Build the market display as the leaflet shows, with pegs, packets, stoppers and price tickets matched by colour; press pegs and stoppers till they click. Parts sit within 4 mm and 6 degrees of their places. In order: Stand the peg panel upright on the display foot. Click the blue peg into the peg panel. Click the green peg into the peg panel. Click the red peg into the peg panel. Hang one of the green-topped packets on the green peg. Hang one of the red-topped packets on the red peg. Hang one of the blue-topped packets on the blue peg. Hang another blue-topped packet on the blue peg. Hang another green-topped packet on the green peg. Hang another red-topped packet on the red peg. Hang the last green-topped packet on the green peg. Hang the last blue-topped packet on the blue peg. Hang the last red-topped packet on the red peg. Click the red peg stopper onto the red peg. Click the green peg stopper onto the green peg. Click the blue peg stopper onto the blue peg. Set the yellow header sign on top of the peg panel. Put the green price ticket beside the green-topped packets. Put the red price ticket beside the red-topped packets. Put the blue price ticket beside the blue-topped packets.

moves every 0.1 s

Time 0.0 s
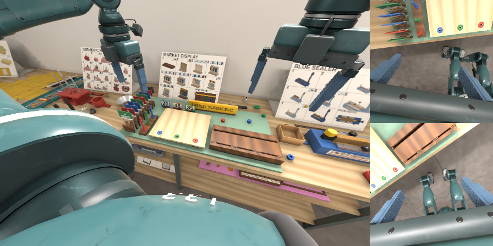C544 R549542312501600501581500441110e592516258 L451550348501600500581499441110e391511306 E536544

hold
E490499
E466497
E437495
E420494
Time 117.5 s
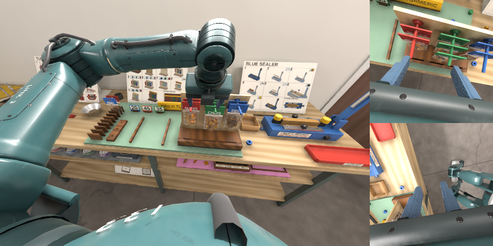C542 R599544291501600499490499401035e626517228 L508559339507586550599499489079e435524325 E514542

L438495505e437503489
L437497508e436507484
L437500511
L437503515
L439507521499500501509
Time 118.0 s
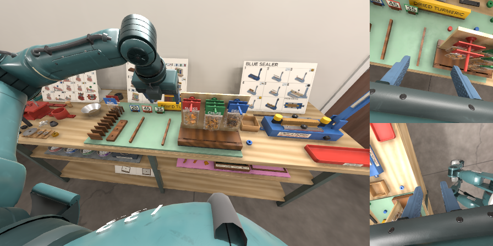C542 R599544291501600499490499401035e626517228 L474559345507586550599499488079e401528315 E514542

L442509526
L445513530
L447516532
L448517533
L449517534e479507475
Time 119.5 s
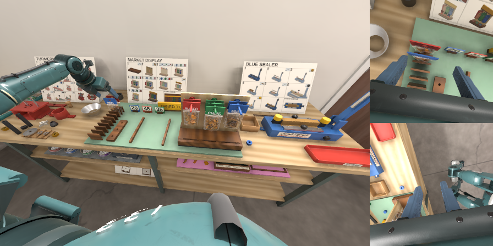C542 R599544291501600499490499401035e626517228 L392584397506587549599499489088e379542295 E514542

L484505513
L495501506
hold
hold
hold
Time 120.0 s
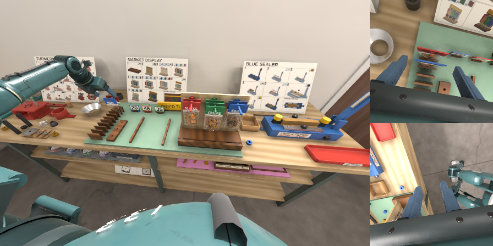C542 R599544291501600499490499401035e626517228 L390585399506587550599499489088e380543298 E514542

L500500500
L500502501
L500510503
L500518505
L501520506
L501518505
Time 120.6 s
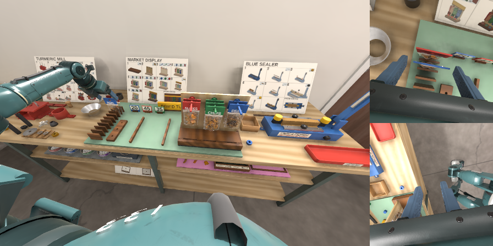C542 R599544291501600499490499401035e626517228 L390591401506586550599499489088e382545299 E514542

L500512503
L500507502500500500474
L500504501
L500502501
hold
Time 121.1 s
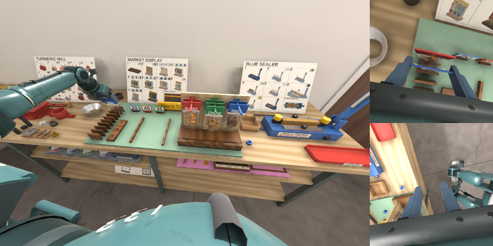C542 R599544291501600499490499401035e626517228 L390595402506587550599499489070e383546301 E514542

hold
L515489498
L531478496500500500492
L543475495
L548479493e502491504
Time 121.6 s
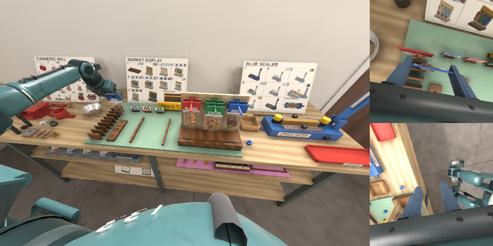C542 R599544291501600499490499401035e626517228 L401588401506586550599499489069e383544301 E514542

L551483486e501491501
L551484477
L550486467
L548489460
L547491458
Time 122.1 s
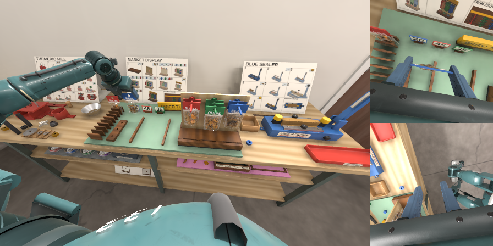C542 R599544291501600499490499401035e626517228 L426581389506586550599499489069e382541299 E514542

L547491458
L548492457e505493505
L548492456
L547491455
L547491456
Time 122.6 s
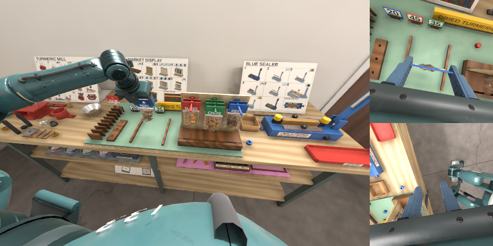C542 R599544291501600499490499401035e626517228 L454575363506586550599499489069e385538303 E514542

L548492457
L549493459e532490526
L550493462e540486528
L552493466e548487529
L553495472e553489527
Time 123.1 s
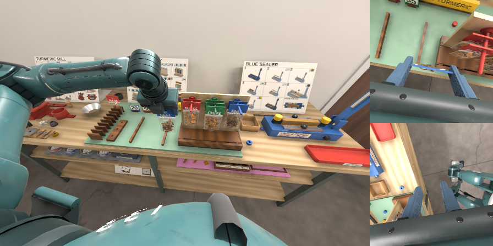C542 R599544291501600499490499401035e626517228 L480571342506586550599499489069e403533317 E514542

L554497479e557490523
L555498485
L555498489
L555499492
L556501495
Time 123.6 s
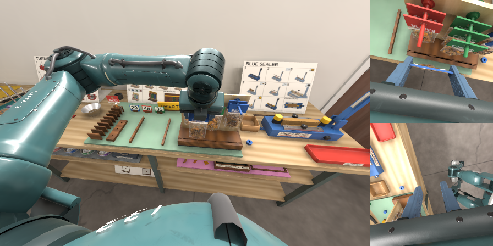C542 R599544291501600499490499401035e626517228 L507569335506587549599499489069e435529326 E514542

L557501496e555497499
L556500498e554495494
L552499502
L547499505
L535500507
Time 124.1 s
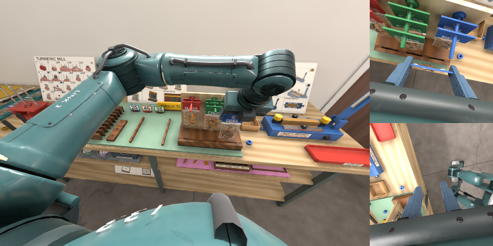C542 R599544291501600499490499401035e626517228 L539569334506587549599500489069e463528323 E514542

L522500507501500499500
L510500505
hold
hold
hold
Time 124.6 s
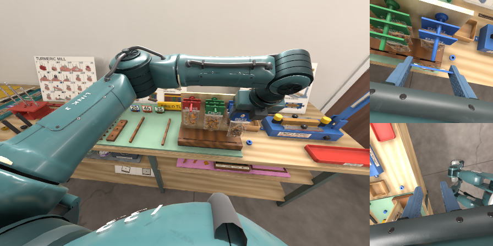C542 R599544291501600499490499401035e626517228 L545570336506586550599499489069e468528321 E514542

L501501508
L501503516500501501500
L501503520
L502501519
L502500513
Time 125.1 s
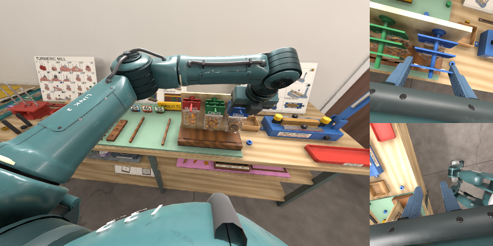C542 R599544291501600499490499401035e626517228 L546570344506586550599500489069e468529321 E514542

L501500507
L501500503
hold
L500500500
hold
L500500500500500500514
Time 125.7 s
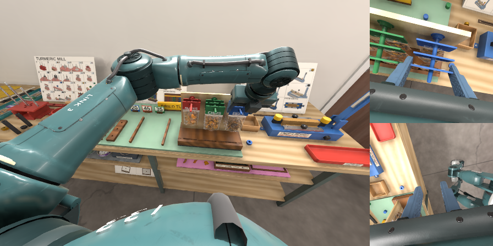C542 R599544291501600499490499401035e626517228 L546570345506586550599500489069e468530321 E514542

L500500500500500500510
hold
hold
hold
hold
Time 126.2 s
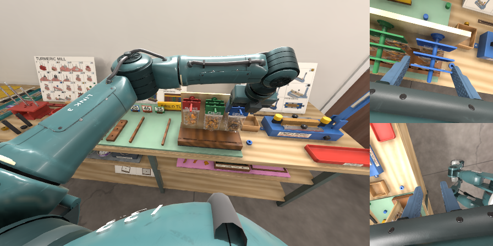C542 R599544291501600499490499401035e626517228 L546570345506586550599500488079e468530321 E514542

L499498498
L496487487e497489499
L491476477
L478475478
L464482487
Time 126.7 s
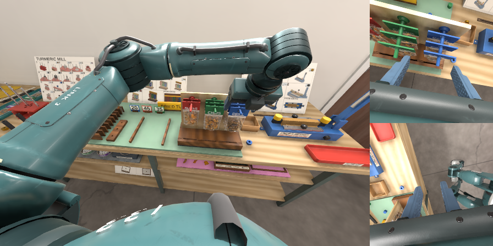C542 R599544291501600499490499401035e625517228 L539562337507586550599499488079e464524322 E514542

L450489498
L441495504e444498509
L437497506
L436497506
L437497507
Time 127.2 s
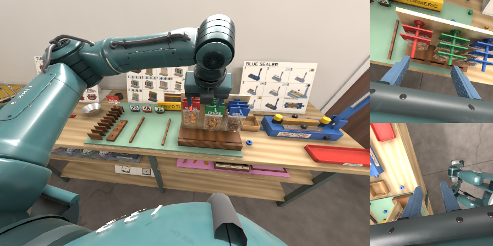C542 R599544291501600499490499401035e626517228 L511559339507586550599499488079e435524325 E514542

L437498508
L437500510e438508484
L438502514499499500509e438509478
L439504519e441512473
L441507523e447514470
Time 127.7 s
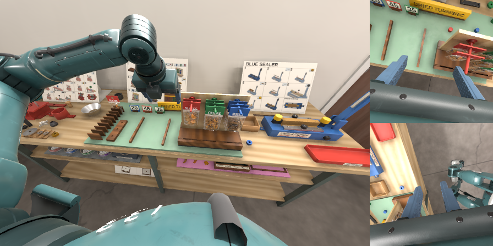C542 R599544291501600499490499401035e626517228 L474559347507586550599499489088e401530315 E514542

L444510528500500501500
L447513531
L449515534
L450515535
L451515536
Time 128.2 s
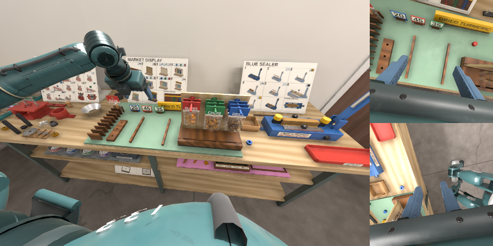C542 R599544291501600499490499401035e626517228 L446567364506587549599499489088e382537300 E514542

L452515536
L452516537
L452517537e495502492
L452516537
L452515537501499500500
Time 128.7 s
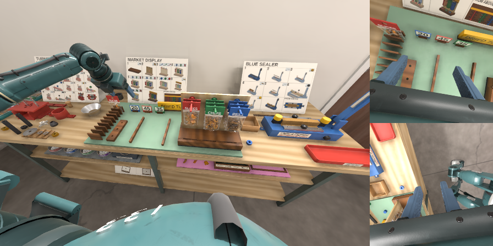C542 R599544291501600499490499401035e626517228 L419575384506587549599499489088e378540294 E514542

L453516536
L453516536
L453516536
L456515534
L466512527
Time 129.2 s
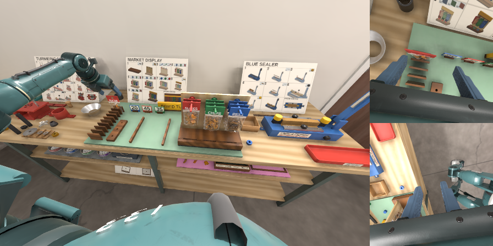C542 R599544291501600499490499401035e626517228 L394584402506587550599499489088e382543300 E514542

L478508519
L490503510
hold
hold
hold
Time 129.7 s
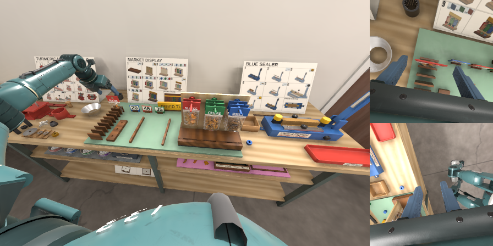C542 R599544291501600499490499401035e626517228 L390585406506586550599499489088e386544304 E514542

L501510503
L501519505e504503504
L501521505
L501516504
L501512503
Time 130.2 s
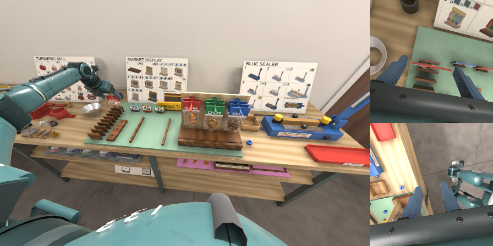C542 R599544291501600499490499401035e626517228 L390594408506586550599499489088e388546306 E514542

L501507502500500500474
L501504501
hold
hold
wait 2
L500500500500500500492
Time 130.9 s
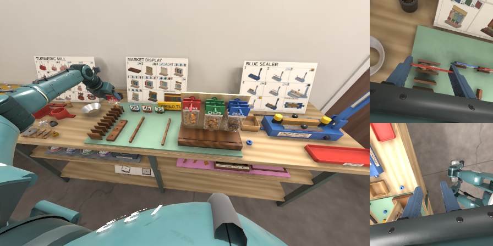C542 R599544291501600499490499401035e626517228 L391595409506586550599499489069e389547306 E514542

hold
hold
L514489498
L530479496
L542476494
L547479492
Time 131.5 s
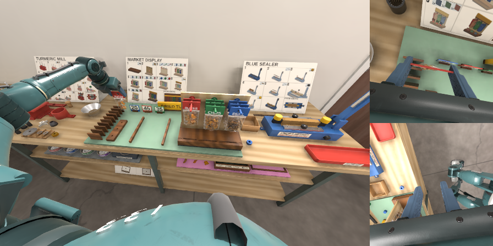C542 R599544291501600499490499401035e626517228 L404587407506586550599500490069e388544306 E514542

L550482486
L549484478e496492497
L547488469e493493493
L546491461e492493491
L544493457
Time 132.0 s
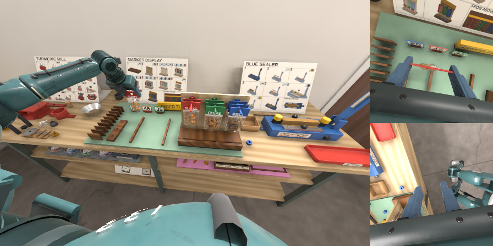C542 R599544291501600499490499401035e626517228 L430580391506586551599500490069e385541303 E514542

L543492455
L542491455
L543491455
L544492455
L544492456
